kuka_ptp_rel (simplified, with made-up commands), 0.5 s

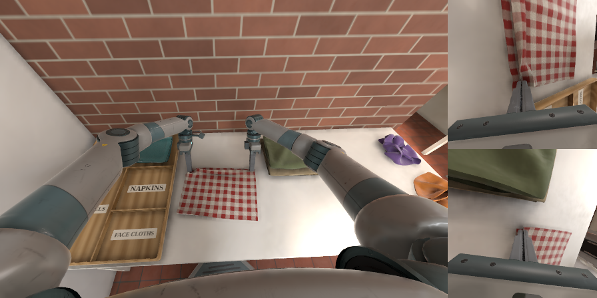R joints 54 23 -67 59 73 -99 126, 590 -215 827, -43 3 -90, -90 6 43, 2. L joints 69 7 -103 40 101 -86 -62, 625 122 826, -43 3 -90, -90 6 44, 2. Torso joints 861. Base. Head -7 51. Camera 134 -9 1580, 63 -7 -78, -11 -99 0

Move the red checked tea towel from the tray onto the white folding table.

R: PTP_REL {A1 -0.01, A2 -0.17, A3 -0.02, A4 -0.43, A5 -0.10, A6 0.14, A7 -0.25}
R: GRIP(0.0)
L: PTP_REL {A1 -0.69, A2 -3.44, A3 0.52, A4 -8.24, A5 -0.06, A6 -1.25, A7 -4.59}
L: GRIP(3.3)
